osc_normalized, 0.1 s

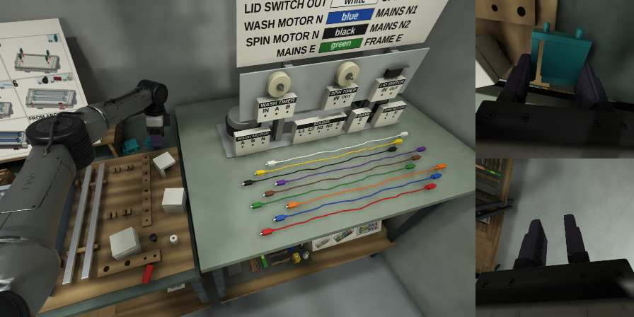R 303 -321 383, 39 0 -92, -1 -100 0, 25. L 460 694 48, -22 -7 -97, 57 80 -19, 55. Base. Head 44 48. Camera 217 54 623, 48 46 -74, 69 -72 0

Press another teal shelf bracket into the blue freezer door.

[0.000, 0.000, 0.000, 0.000, 0.000, 0.000, 0.46, 0.001, 0.000, 0.119, 0.000, 0.000, 0.000, 0.03, 0.000, 0.000, 0.000, 0.000, 0.000]
